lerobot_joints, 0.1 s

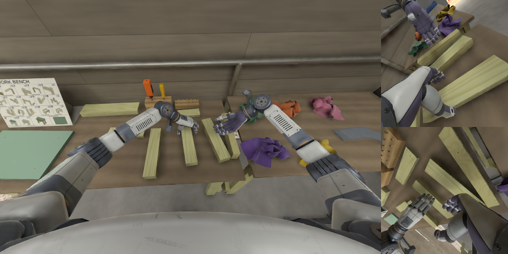R joints 40 41 -41 83 99 -80 96, 539 -135 181, -21 97 -10, 14 -7 -99, 60, tips 15 9 124, 21 84 126, 4 84 125, -13 85 122, -28 87 109. L joints 50 23 -62 77 76 -61 -42, 559 18 73, 0 0 -100, -16 99 0, 79, tips 15 0 124, 21 -94 125, 4 -94 125, -12 -95 122, -28 -96 106. Torso joints 739. Base. Head 0 52. Camera 125 0 683, 62 0 -79, 0 -100 0
{"right_j1.pos": 40.5, "right_j2.pos": 40.9, "right_j3.pos": -41.4, "right_j4.pos": 82.5, "right_j5.pos": 99.3, "right_j6.pos": -80.4, "right_j7.pos": 96.2, "right_grip.pos": 62, "right_thumb_x.pos": 14.9, "right_thumb_y.pos": 9.4, "right_thumb_z.pos": 124.5, "right_index_x.pos": 21.2, "right_index_y.pos": 84.3, "right_index_z.pos": 125.9, "right_middle_x.pos": 3.5, "right_middle_y.pos": 84.4, "right_middle_z.pos": 125.2, "right_ring_x.pos": -12.6, "right_ring_y.pos": 84.6, "right_ring_z.pos": 121.6, "right_little_x.pos": -27.8, "right_little_y.pos": 86.8, "right_little_z.pos": 109.0, "left_j1.pos": 49.6, "left_j2.pos": 22.7, "left_j3.pos": -61.8, "left_j4.pos": 77.2, "left_j5.pos": 76.0, "left_j6.pos": -60.9, "left_j7.pos": -42.0, "left_grip.pos": 83, "left_thumb_x.pos": 14.8, "left_thumb_y.pos": 0.2, "left_thumb_z.pos": 124.5, "left_index_x.pos": 21.1, "left_index_y.pos": -94.2, "left_index_z.pos": 125.1, "left_middle_x.pos": 3.9, "left_middle_y.pos": -94.2, "left_middle_z.pos": 125.4, "left_ring_x.pos": -12.3, "left_ring_y.pos": -95.0, "left_ring_z.pos": 121.7, "left_little_x.pos": -27.6, "left_little_y.pos": -96.1, "left_little_z.pos": 106.5, "t1.pos": 739.0, "forward.pos": 0.0, "left.pos": 0.0, "turn_left.pos": 0.0, "pan.pos": 0.0, "tilt.pos": 52.0}

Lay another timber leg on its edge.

{"right_j1.pos": 40.5, "right_j2.pos": 40.8, "right_j3.pos": -41.4, "right_j4.pos": 82.5, "right_j5.pos": 99.3, "right_j6.pos": -80.5, "right_j7.pos": 96.0, "right_grip.pos": 63, "right_thumb_x.pos": 14.9, "right_thumb_y.pos": 9.2, "right_thumb_z.pos": 124.5, "right_index_x.pos": 21.2, "right_index_y.pos": 84.5, "right_index_z.pos": 125.9, "right_middle_x.pos": 3.6, "right_middle_y.pos": 84.6, "right_middle_z.pos": 125.2, "right_ring_x.pos": -12.5, "right_ring_y.pos": 85.1, "right_ring_z.pos": 121.6, "right_little_x.pos": -27.6, "right_little_y.pos": 86.8, "right_little_z.pos": 109.0, "left_j1.pos": 49.4, "left_j2.pos": 22.5, "left_j3.pos": -61.9, "left_j4.pos": 76.8, "left_j5.pos": 75.9, "left_j6.pos": -60.7, "left_j7.pos": -42.3, "left_grip.pos": 83, "left_thumb_x.pos": 14.9, "left_thumb_y.pos": 0.4, "left_thumb_z.pos": 124.6, "left_index_x.pos": 21.2, "left_index_y.pos": -94.3, "left_index_z.pos": 125.0, "left_middle_x.pos": 3.2, "left_middle_y.pos": -94.2, "left_middle_z.pos": 125.2, "left_ring_x.pos": -12.3, "left_ring_y.pos": -94.8, "left_ring_z.pos": 121.7, "left_little_x.pos": -28.0, "left_little_y.pos": -96.5, "left_little_z.pos": 106.1, "t1.pos": 739.0, "forward.pos": 0.0, "left.pos": 0.1, "turn_left.pos": 0.0, "pan.pos": -0.2, "tilt.pos": 52.0}
